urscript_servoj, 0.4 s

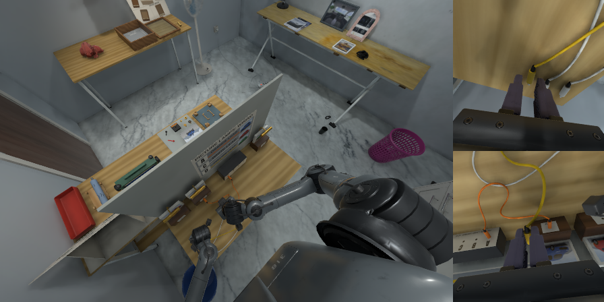R joints 6 35 -71 116 11 -78 61, 288 -85 164, 35 1 -94, -3 100 0, 11. L joints -4 15 -59 84 44 -88 119, 228 140 36, -8 33 -94, -97 -22 0, 22. Torso joints 688. Base. Camera 207 -40 980, 33 -28 -90, -65 -76 0
servoj([0.1090, 0.6145, -1.2329, 2.0261, 0.1943, -1.3585, 1.0728]) # right
rq_move(226) # right
servoj([-0.0617, 0.2580, -1.0358, 1.4671, 0.7649, -1.5349, 2.0767]) # left
rq_move(195) # left
set_torso([0.688])
set_base([0.000, 0.000, 0.0000])

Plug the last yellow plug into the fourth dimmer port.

rq_move(255) # right
servoj([-0.0838, 0.2120, -0.9896, 1.3896, 0.7384, -1.4628, 2.0673]) # left
set_base([0.000, 0.000, 0.0001])
